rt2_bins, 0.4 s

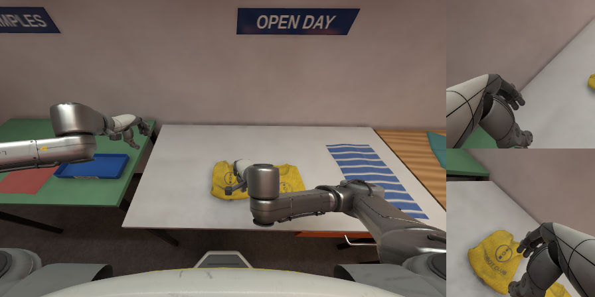R 418 -63 1017, 0 0 -100, 99 17 0, 55, tips 13 15 134, 25 86 135, 6 86 135, -11 87 131. L 543 320 1121, 8 -2 -100, -96 26 -9, 49, tips 13 -18 134, 25 -83 135, 7 -84 135, -11 -84 132. Base. Head 0 50. Camera 131 2 1562, 64 0 -77, 0 -100 0

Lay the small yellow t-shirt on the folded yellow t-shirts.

0 134 114 121 128 128 138 116 128 128 128 128 129 128 128 129 128 128 129 128 119 106 107 129 131 122 128 128 128 128 128 127 128 128 127 128 128 127 128 128 128 128 128 128
